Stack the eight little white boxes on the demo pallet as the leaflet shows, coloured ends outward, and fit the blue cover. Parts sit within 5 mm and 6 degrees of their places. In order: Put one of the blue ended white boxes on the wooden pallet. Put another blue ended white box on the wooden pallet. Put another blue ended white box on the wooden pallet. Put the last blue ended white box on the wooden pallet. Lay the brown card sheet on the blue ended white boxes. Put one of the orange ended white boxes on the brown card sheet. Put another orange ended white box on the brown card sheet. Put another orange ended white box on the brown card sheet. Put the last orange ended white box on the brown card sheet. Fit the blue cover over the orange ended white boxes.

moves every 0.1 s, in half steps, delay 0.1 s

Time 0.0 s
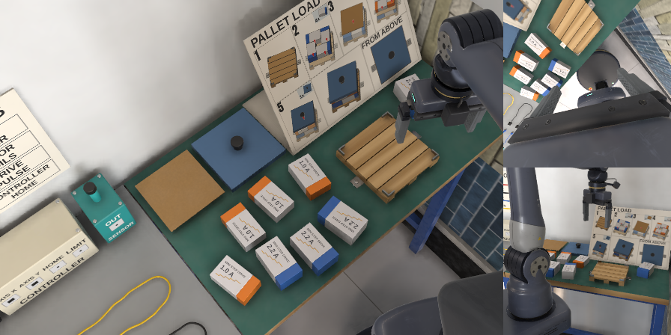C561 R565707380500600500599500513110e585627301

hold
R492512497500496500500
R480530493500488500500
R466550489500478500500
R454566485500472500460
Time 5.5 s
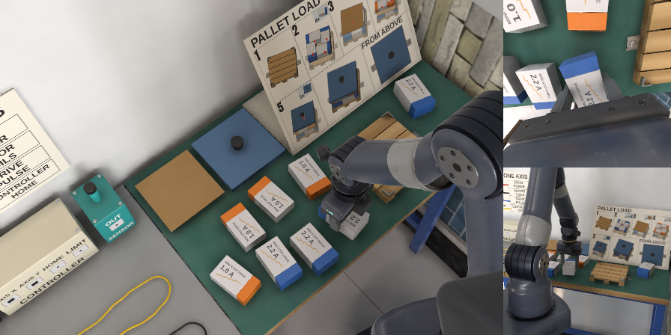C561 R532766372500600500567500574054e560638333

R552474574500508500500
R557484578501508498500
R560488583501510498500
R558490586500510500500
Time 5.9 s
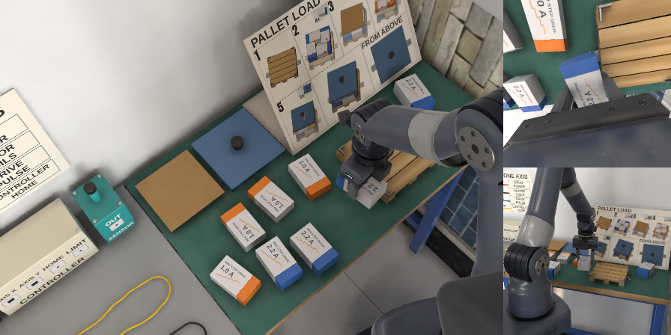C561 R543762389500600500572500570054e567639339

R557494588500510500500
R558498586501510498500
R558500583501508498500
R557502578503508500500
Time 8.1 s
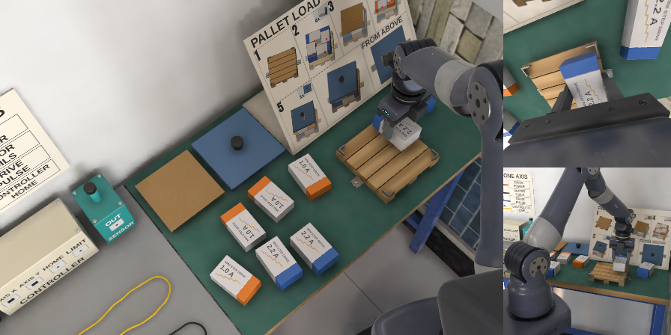C561 R563764420500600500578500562054e574650357

R500512500
R503510502
R503506502
R502502501
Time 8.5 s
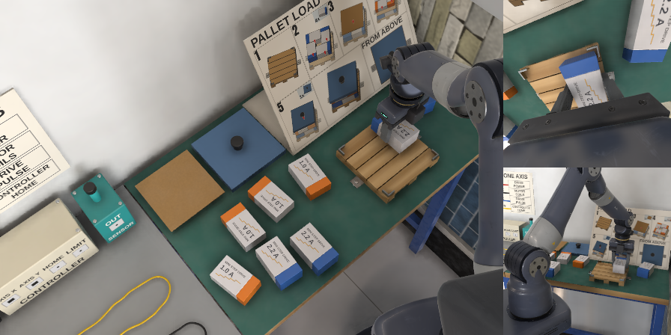C561 R563767420499600500578500562054e574651359

hold
hold
R501498498
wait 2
R501500498500500500514
hold
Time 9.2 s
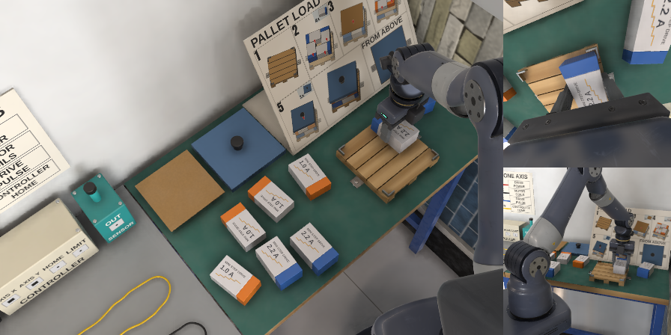C561 R563768421499600501578500562055e574651359

R501498498
hold
R501486498
R500466500
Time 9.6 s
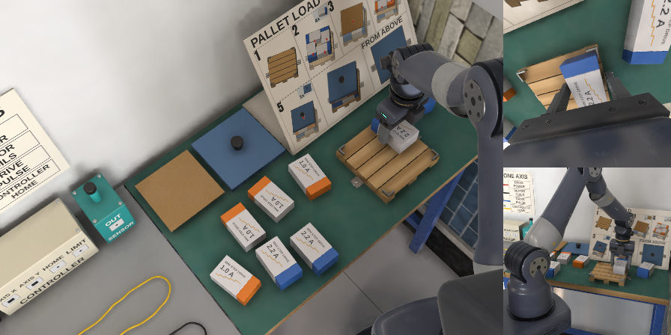C561 R563767421499600500578500562068e574651359

R504442505500504500500
R509422512500510500500
R522428531500514500500
R536452559500516500500
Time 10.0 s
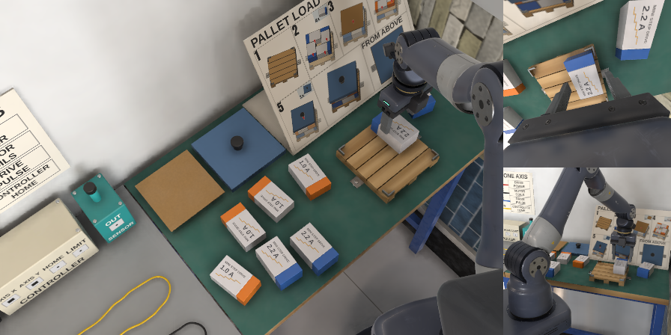C561 R564754423499600501581500558068e576647354

R544484578498518499500
R546508579498516499500
R543528572500516500500
R539546562502516501500
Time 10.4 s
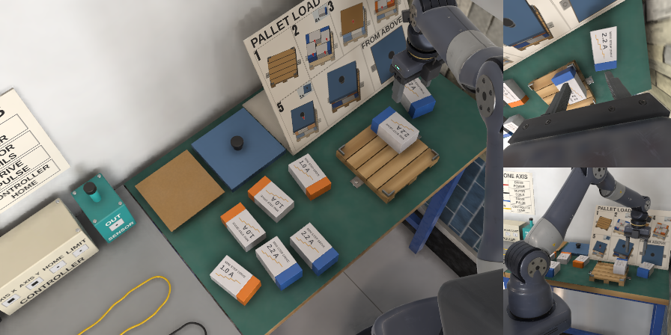C561 R573752439500600500588500548068e580657365

R529554544503514500500
R516550525501508498500
R506536509500504500500
R502518501
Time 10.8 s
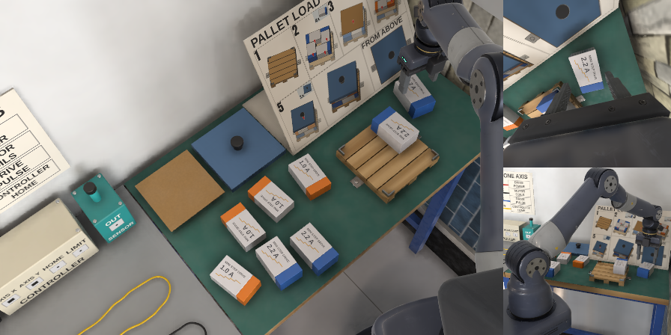C561 R578763448500600500592500540068e582666373

R501506498
hold
hold
hold
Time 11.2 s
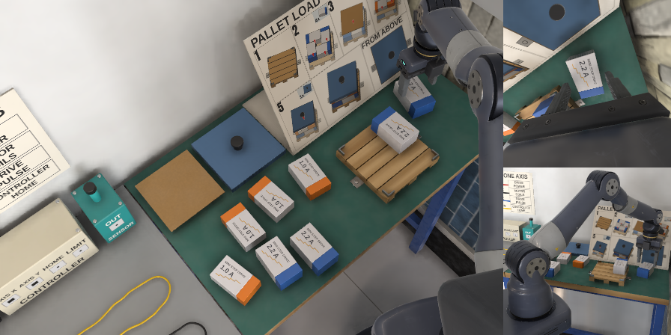C561 R578765448500600500592500539068e582666373

R501522498
R502544497
R501548498
R498532499
R500516497
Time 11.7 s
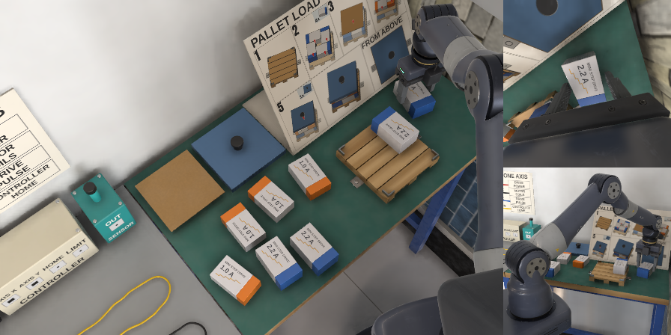C561 R578773448500600500592500539068e582671376

hold
R501498498
R501498498501500498479
hold
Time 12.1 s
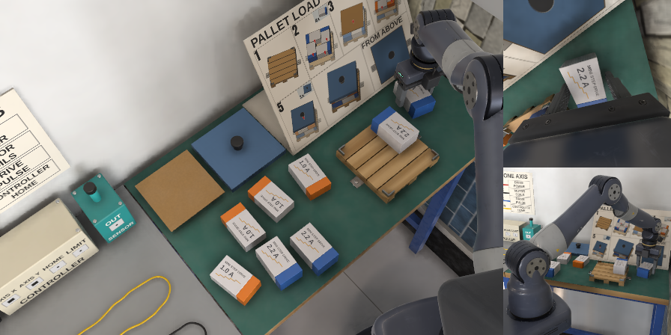C561 R578774448500600500592500539068e582671376

hold
hold
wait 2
R501472498500500500490
R502444497500502500500
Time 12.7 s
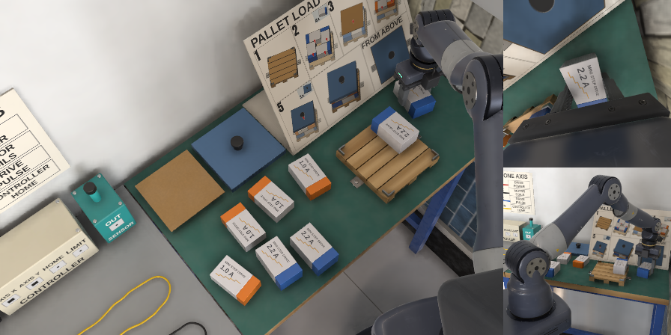C561 R578774448500600500592500540054e582671376

R499432494502514501500
R494438488500526500500
R483450480499534502500
R473462472499536502500
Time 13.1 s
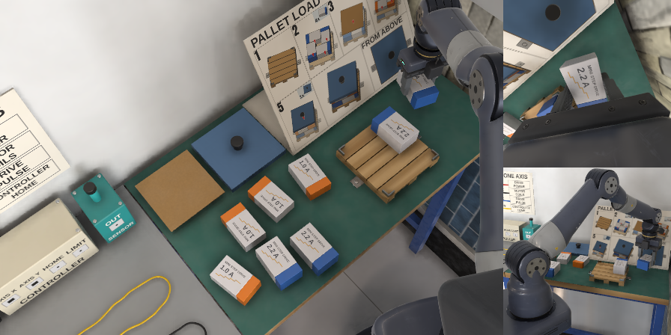C561 R577761446500600500596500527054e581662370

R470472467500536500500
R469478464500536500500
R468486463500538500500
R464492461500538500500
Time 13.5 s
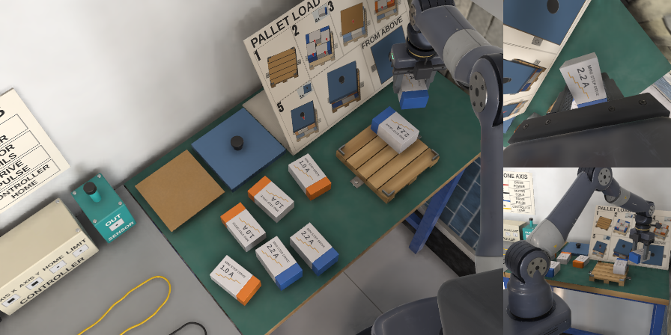C561 R571755439500600500600500499054e578656364

R466496462499536502500
R469496464499536502500
R469496464500536500500
R464494461500536500500
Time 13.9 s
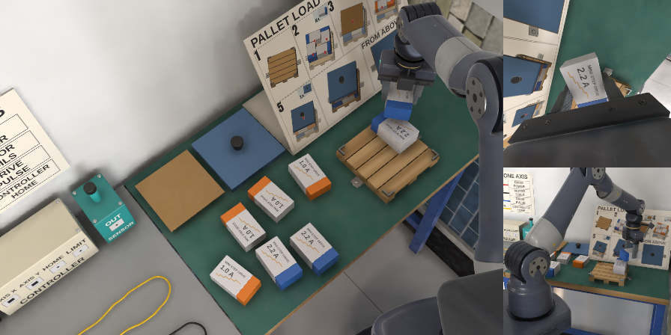C561 R564755433500600500597500475054e575653361

R464494461500536500500
R467496460499538502500
R467498460499538502500
R468496463500536500500
